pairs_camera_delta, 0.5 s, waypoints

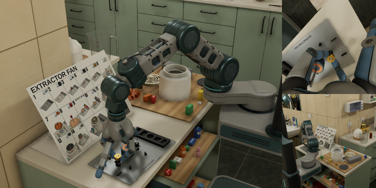R -74 214 1191, 2 88 48, -89 -20 40, 18, tips 0 -14 156, 129 0 133, 0 23 157, -125 0 136. Base. Camera 797, -1 -88 -47

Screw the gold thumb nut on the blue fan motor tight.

position x=-1 y=+0 z=-2 rotation rx=+0.5 ry=+25.3 rz=+13.6 grip=-15 thumb thumb_x=+0 thumb_y=+16 thumb_z=-9 index index_x=+0 index_y=+0 index_z=+0 middle middle_x=+0 middle_y=-17 middle_z=-8 ring ring_x=+1 ring_y=+0 ring_z=+0 | base forward=+0 left=+0 turn_left=+0.0
